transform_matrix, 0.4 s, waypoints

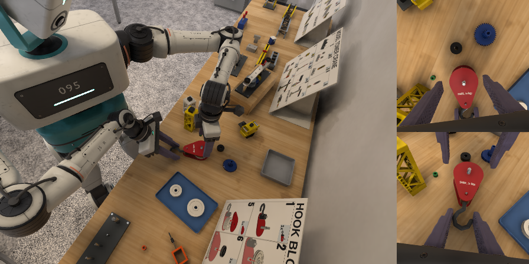R 297 207 19, 33 51 -80, 84 -54 0, 42. L 353 298 75, 0 0 -100, 88 -48 0, 85. Base. Camera 617 3 725, -40 39 -83, 61 79 8
right matrix: 0.431 0.841 0.326 0.297 0.668 -0.540 0.511 0.207 0.606 -0.003 -0.795 0.019; gripper: 0.042
left matrix: 0.484 0.875 0.000 0.353 0.875 -0.484 0.003 0.298 0.003 -0.001 -1.000 0.075; gripper: 0.085
base: 0.000 0.000 0.000

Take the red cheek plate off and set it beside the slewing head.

right matrix: 0.433 0.840 0.327 0.297 0.667 -0.542 0.511 0.207 0.606 -0.003 -0.795 0.020; gripper: 0.034
left matrix: 0.542 0.840 0.001 0.350 0.840 -0.542 0.004 0.291 0.004 -0.001 -1.000 0.047
